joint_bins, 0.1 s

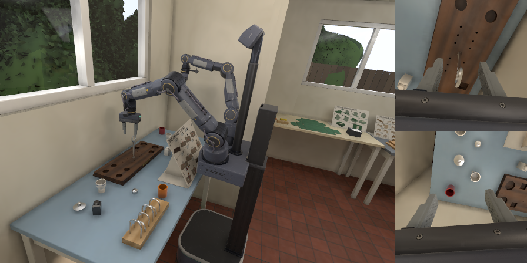R joints 11 23 24 64 -29 98 -14, 498 -284 431, 0 0 -100, -39 92 0, 72. L joints 5 40 5 74 -25 68 -62, 565 262 226, 0 0 -100, 94 34 0, 53. Torso joints 595. Base. Camera -174 1153 721, 31 -87 -37, -92 -38 11

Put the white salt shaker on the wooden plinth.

128 128 130 136 128 122 122 166 131 124 124 130 130 127 136 127 128 128 128 128
